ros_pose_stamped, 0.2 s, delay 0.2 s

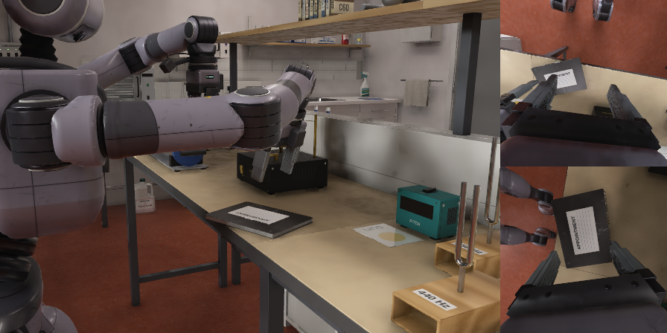R 517 -63 127, -12 28 -95, 92 39 0, 94. L 399 60 225, 0 0 -100, 0 100 0, 94. Camera 21 -970 348, 43 88 -20, 90 -44 0
right_pose: {position: {x: 0.5169, y: -0.0629, z: 0.1265}, orientation: {x: -0.545, y: -0.824, z: -0.085, w: 0.128}}
right_gripper: {position: 0.0940}
left_pose: {position: {x: 0.3988, y: 0.0601, z: 0.2253}, orientation: {x: 0.000, y: 1.000, z: 0.000, w: 0.000}}
left_gripper: {position: 0.0940}

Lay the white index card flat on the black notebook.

right_pose: {position: {x: 0.5207, y: -0.0717, z: 0.1312}, orientation: {x: -0.545, y: -0.825, z: -0.085, w: 0.128}}
left_pose: {position: {x: 0.3990, y: 0.0601, z: 0.2253}, orientation: {x: 0.000, y: 1.000, z: 0.000, w: 0.000}}
